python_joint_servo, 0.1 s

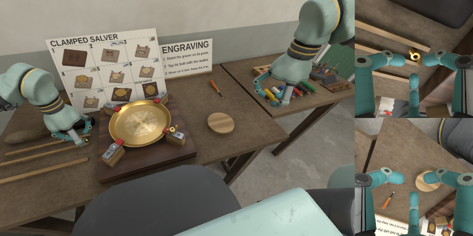R joints 104 80 -80 118 -130 140 74, 351 -421 963, 0 0 -100, -6 100 0, 36, tips 0 -26 132, 23 13 133, -22 13 132. L joints 87 45 -87 101 -124 112 -18, 486 228 829, -8 -4 -100, 79 -61 -4, 34, tips 0 25 133, 21 -12 133, -22 -12 133. Torso joints 250. Base. Head -17 49. Camera 99 -24 1283, 63 -20 -75, -30 -95 0
right.servo_j([1.809, 1.388, -1.395, 2.064, -2.272, 2.446, 1.290])
right.gripper.move(0.036)
right.move_thumb(0.000, -0.026, 0.132)
right.move_index(0.023, 0.013, 0.133)
right.move_middle(-0.022, 0.013, 0.132)
left.servo_j([1.514, 0.778, -1.516, 1.760, -2.163, 1.956, -0.309])
left.gripper.move(0.034)
left.move_thumb(0.000, 0.025, 0.133)
left.move_index(0.021, -0.012, 0.133)
left.move_middle(-0.022, -0.012, 0.133)
torso.move(0.250)
base.move(0.000, 0.000, 0.000)
head.move(-0.302, 0.851)

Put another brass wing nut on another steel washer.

left.servo_j([1.504, 0.775, -1.517, 1.755, -2.167, 1.947, -0.306])
left.move_index(0.021, -0.012, 0.132)
left.move_middle(-0.023, -0.013, 0.133)
head.move(-0.300, 0.851)
